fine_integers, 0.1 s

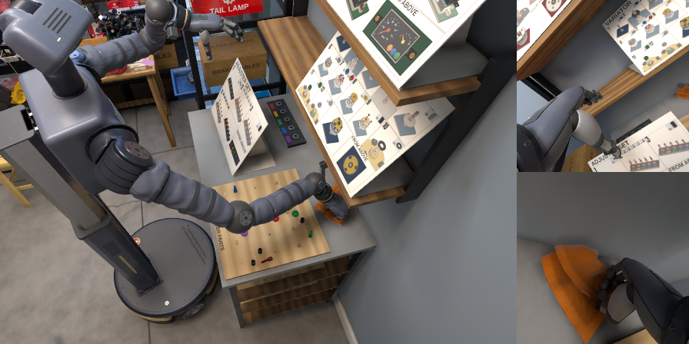R 648 -456 2, 3 2 -100, 64 -76 0, 0, tips 17 36 106, 20 53 107, 7 44 65, -10 42 57, -22 41 52. L 510 46 492, 38 -16 -91, -85 34 -41, 96, tips 15 12 123, 21 -106 124, 4 -106 125, -13 -107 122, -28 -104 102. Base. Camera 74 -769 1082, 33 48 -81, 82 -57 -1
64829,-45615,206,-29396,-10747,-534,0,1743,3599,10568,1950,5294,10748,674,4423,6456,-988,4190,5747,-2156,4064,5225,51033,4597,49176,-16061,23731,-5094,9600,1504,1198,12309,2109,-10567,12423,398,-10620,12530,-1253,-10691,12154,-2814,-10438,10222,0,0,0

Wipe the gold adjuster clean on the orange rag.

63563,-44220,-131,-29408,-10757,-471,57,1765,3954,10454,1988,4997,10632,672,4425,6447,-999,4218,5768,-2121,4065,5283,51068,4534,49146,-16060,23738,-5082,9600,1503,1197,12309,2110,-10566,12424,397,-10619,12530,-1255,-10691,12154,-2815,-10437,10222,1,-6,-4
